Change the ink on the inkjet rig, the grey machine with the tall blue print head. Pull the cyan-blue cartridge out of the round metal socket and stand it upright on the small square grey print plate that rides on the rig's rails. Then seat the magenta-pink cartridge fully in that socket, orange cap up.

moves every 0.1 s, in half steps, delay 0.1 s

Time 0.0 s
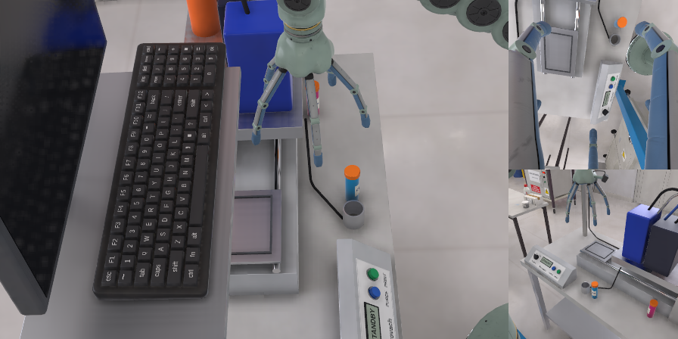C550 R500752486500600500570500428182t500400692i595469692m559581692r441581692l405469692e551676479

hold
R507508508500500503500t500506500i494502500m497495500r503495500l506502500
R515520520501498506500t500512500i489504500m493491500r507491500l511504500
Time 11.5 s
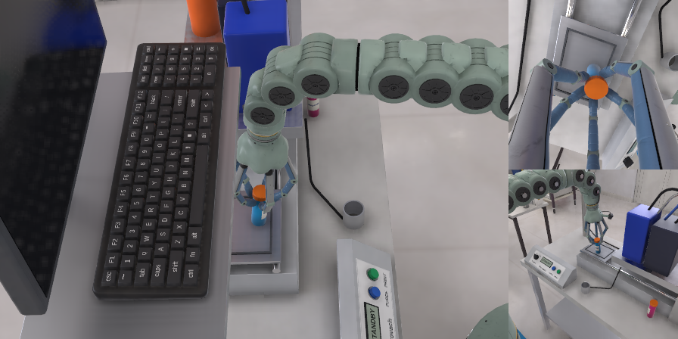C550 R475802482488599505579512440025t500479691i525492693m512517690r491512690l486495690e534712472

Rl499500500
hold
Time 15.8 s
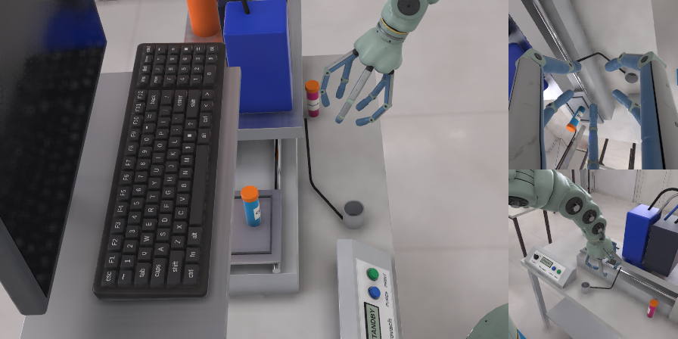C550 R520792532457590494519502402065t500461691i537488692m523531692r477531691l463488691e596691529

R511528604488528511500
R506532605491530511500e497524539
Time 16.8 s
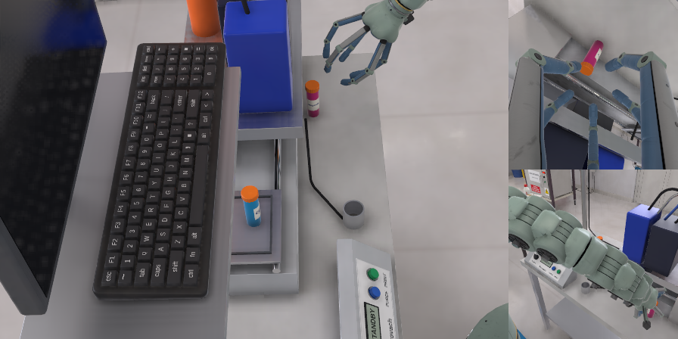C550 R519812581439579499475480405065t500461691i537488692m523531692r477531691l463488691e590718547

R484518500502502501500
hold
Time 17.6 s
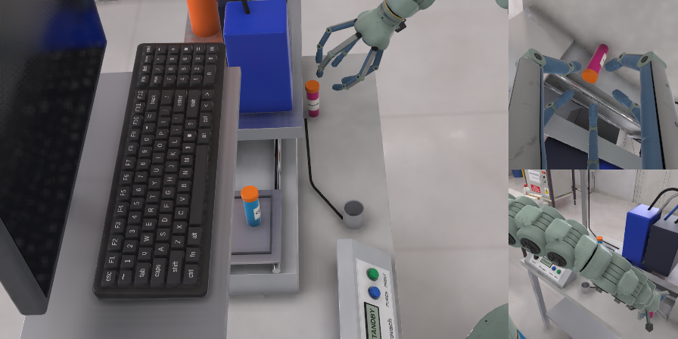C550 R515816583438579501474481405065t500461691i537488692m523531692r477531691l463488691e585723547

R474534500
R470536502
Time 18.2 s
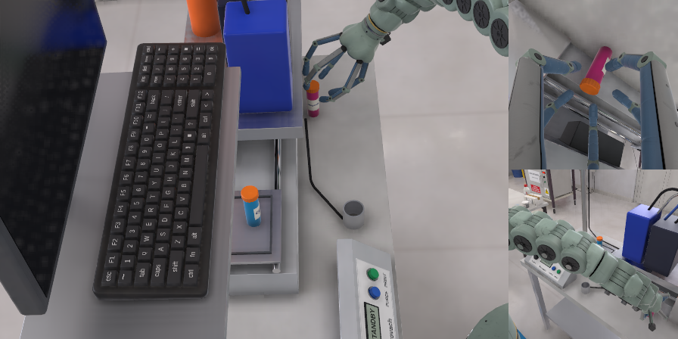C550 R507826583439579500474480405065t500461691i537488692m523531692r477531691l463488691e576734546

R487514500
R496506499
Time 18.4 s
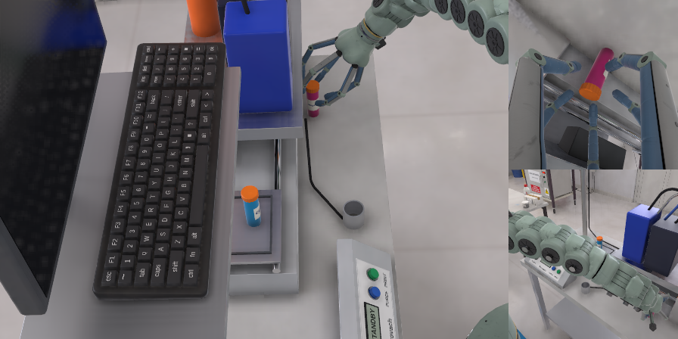C550 R504829584439579501474481405065t500461691i537488692m523531692r477531691l463488691e574738546

hold
hold
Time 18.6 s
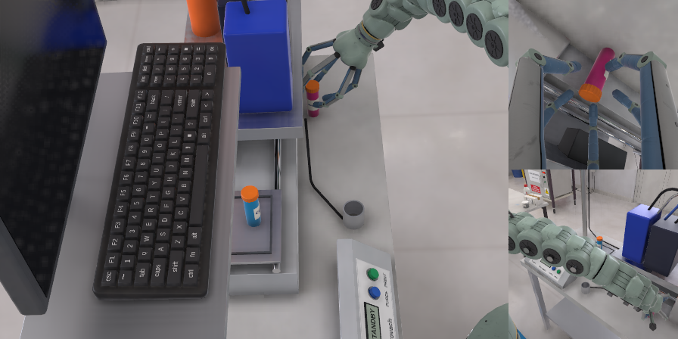C550 R503830584439579501474481405065t500461691i537488692m523531692r477531691l463488691e574739545

Rt500503500i497501500m498497500r502498500l502501500
Rt500505500i495502500m497496500r503496500l504501500
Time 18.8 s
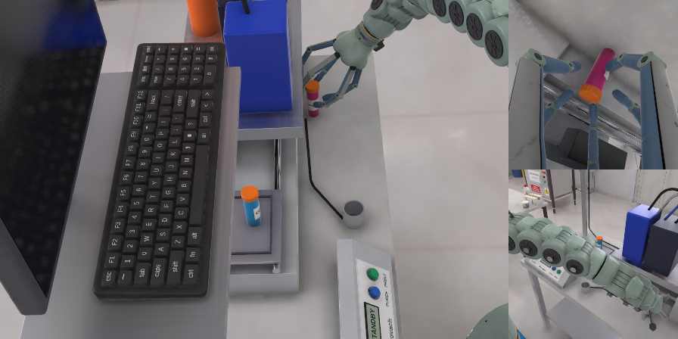C550 R503830584438579501474481405065t500461691i537488692m523531692r477531691l463488691e574739545

Rt500505500i495502500m497496500l504501500
Rt500505500i495502500m497496500r503496500l504501500
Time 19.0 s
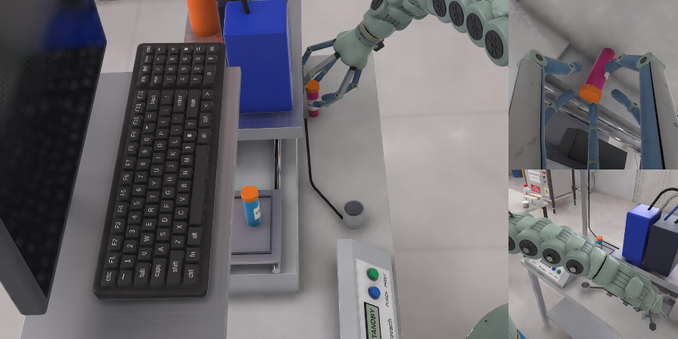C550 R503830584438579501474481405060t500464691i535489692m521529692r479529691l465488691e574739545

Rt500505500i495502500m497496500r503496500l504501500
Rt500505500i495502500m497496500r503496500l504501500
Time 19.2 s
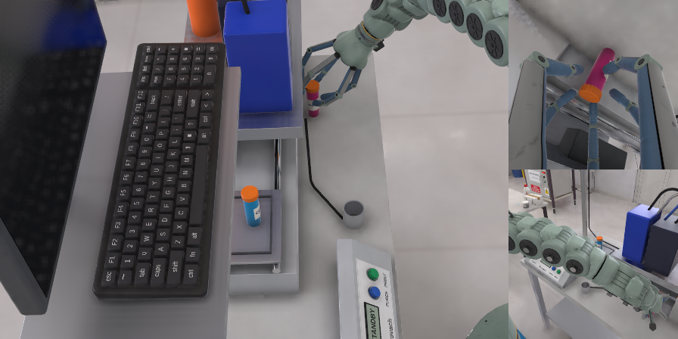C550 R503830584438579501474481405054t500467691i532490692m519527692r480527691l467489691e574739545

Rt500505500i495502500m497496500r503496500l504501500
Rt500505500i495502500m497496500r503496500l504501500
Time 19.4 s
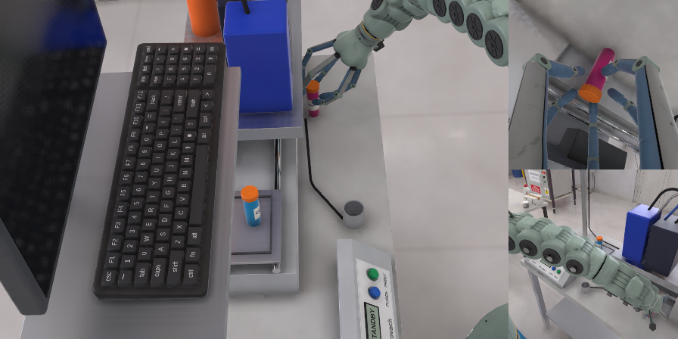C550 R504830584438579501474481405048t500469691i529491692m518524692r482525691l469490691e574739545

Rt500505500i495502500m497496500r503496500l504501500
Rt500505500i495502500m497496500r503496500l504501500
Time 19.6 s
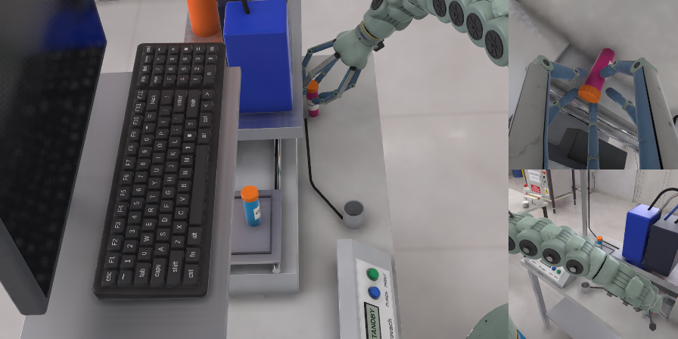C550 R504830584438579501474481405042t500473691i526492692m516522692r484522691l471491691e574739545

Rt500505500i499500500m497496500r503496500l504501500
Rt500505500m497496500r500500499l500500501
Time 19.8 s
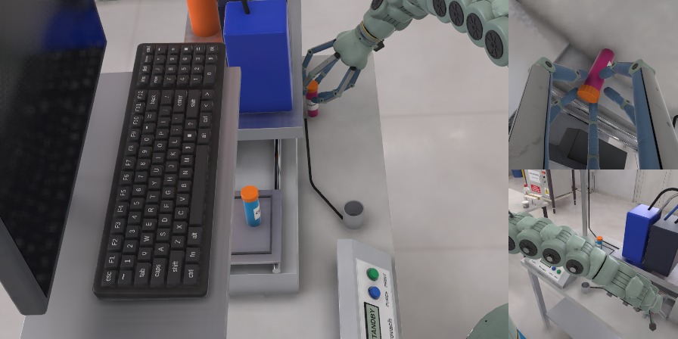C550 R504830584438579501474481405035t500477691i523492692m514519692r486520692l474492691e574739545

Rt500500499m497496500r500500499l499500500
Rt500499500m497496500
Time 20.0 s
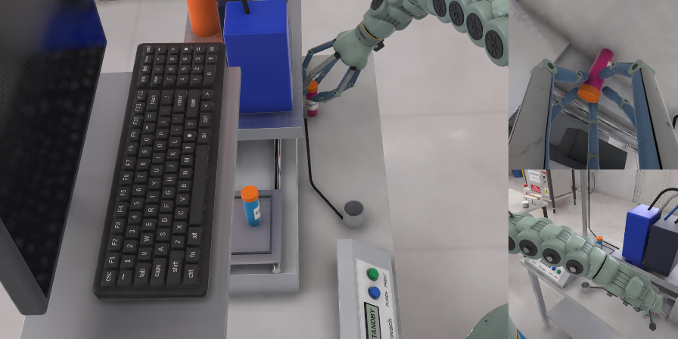C550 R504830584438579501474481405031t500479692i524492692m512516692r486520692l474492692e574739545

Rt500502499i497501499m499498499l503501499
Rt500511497i487504496m494491496r507490497l514505496
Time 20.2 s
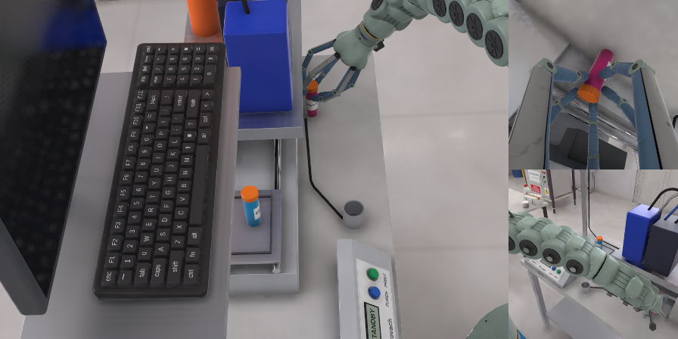C550 R504830584438579501474481405031t500478691i523492692m511515692r485520691l473491692e574739545

Rt500519494i477507491m488483491r513482492l524508492
R503498500t500522492i473509489m484478488r517477489l528509489
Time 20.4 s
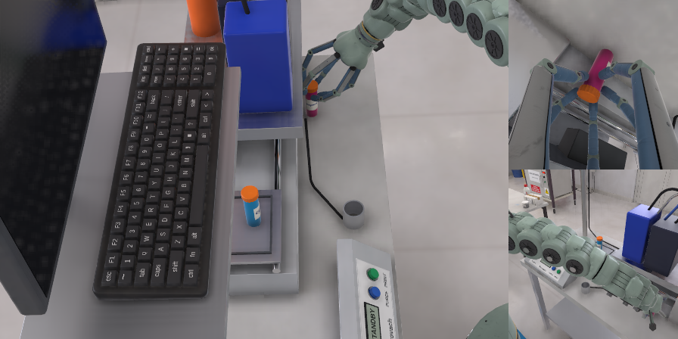C550 R504830584438579501474481405029t500479691i522493691m510514691r486519691l475492691e574739545

R511488499m484478488l526508490
R524480496i477508490
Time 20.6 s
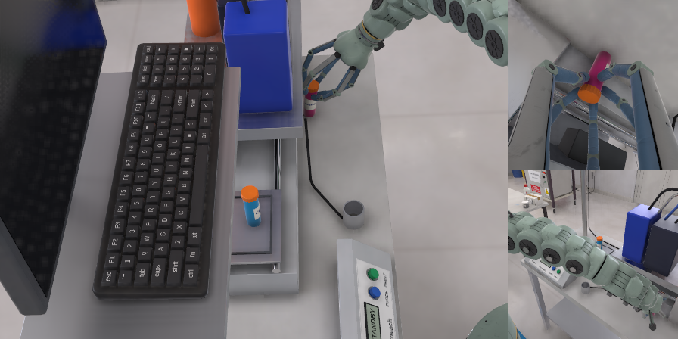C550 R504830584438579501474481405026t500481691i519494690m510514691r487518690l477493691e574738545

R548478488500500497500
R565480473499500494500r515479490e553440501
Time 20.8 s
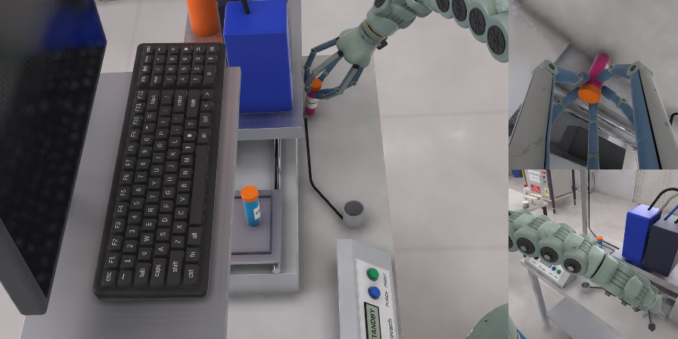C550 R506828583438579501474481405026t500481691i518494690m510513691r487518690l478493691e576736545

R550482440499500492500e551428494
R524476412498498486500
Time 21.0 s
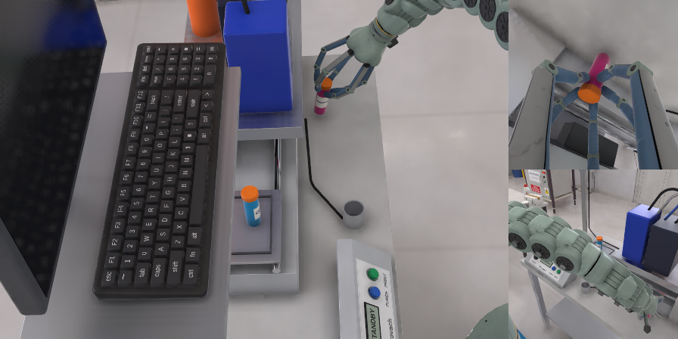C550 R513826581440580502473482406026t500481691i518494690m510513691r487518690l478493691e581730545

R506474397498498483500
R504472398498498483500
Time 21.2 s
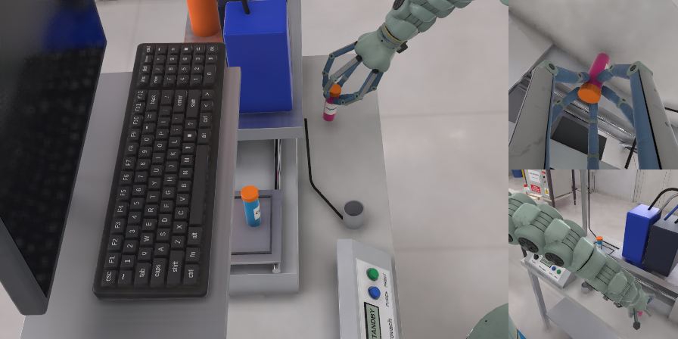C550 R516824571443582502472483406026t500481691i518494690m510513691r487517690l478493691e586721543

R506472397498498483500i479507491
R504472396498498483500
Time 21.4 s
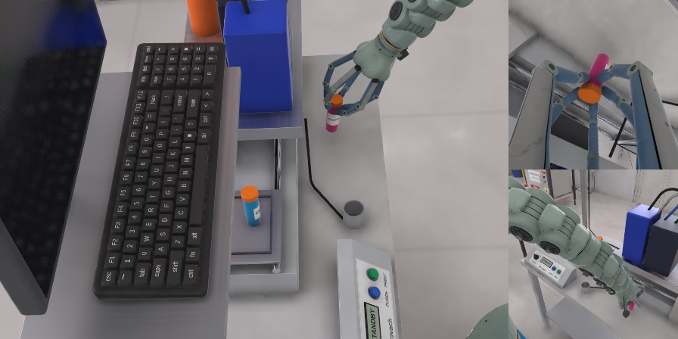C550 R516821560447585502471484406026t500481691i518494690m510513691r487517690l478493691e586714541

R506474397498498483500
R506476397497498482500
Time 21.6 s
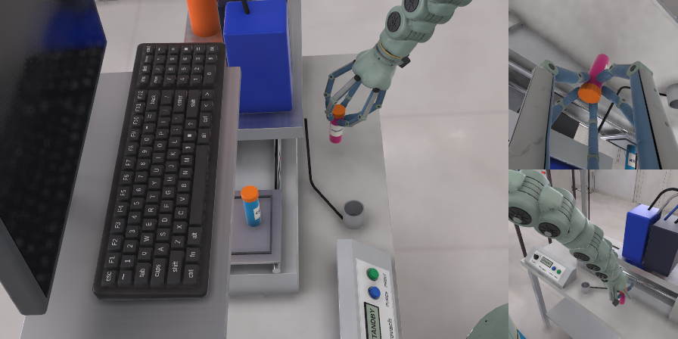C550 R517819549452588502471486405025t500481691i518494690m510513691r487517690l478493691e582706536

R506474397497500482500
R504474393498500483500
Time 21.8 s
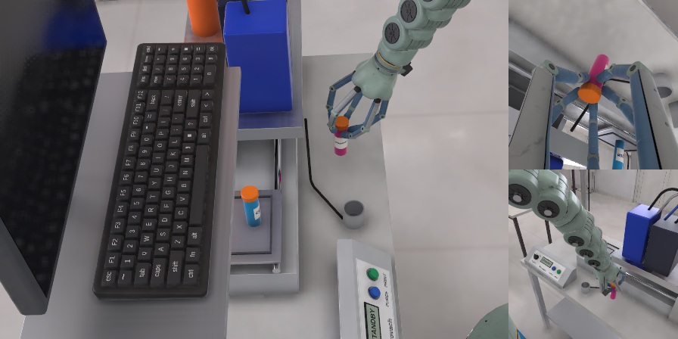C550 R518816538458591502470488405025t500481691i518494690m510513691r487517690l478493691e577700528

R504476393498500483500
R500474395498498483500
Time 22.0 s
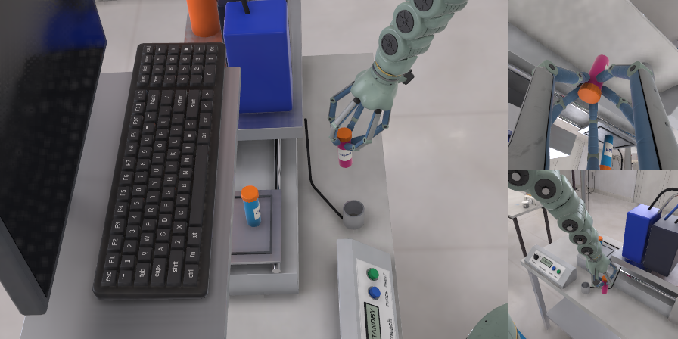C550 R520814527463593502469489406025t500481691i517494690m510513691r487517690l478493691e573694518

R500476400498498483500t500521491i481506492m484478487e463470386
R504482408498500486500e474478395
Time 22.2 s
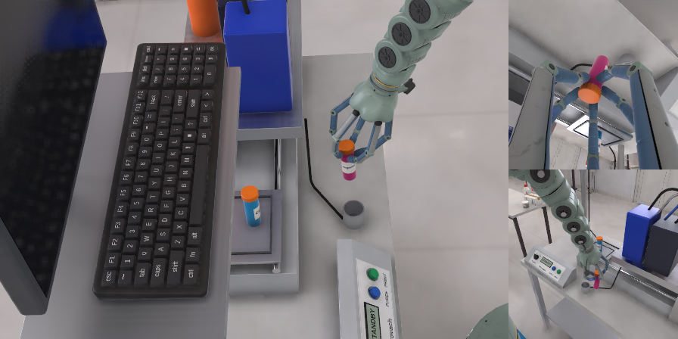C550 R520811516469595502469491405025t500481691i517494690m510513691r488517690l478493691e568690506

R503496433498500490500t500520492i482506493r512483492l520506492
R501508457498500493500
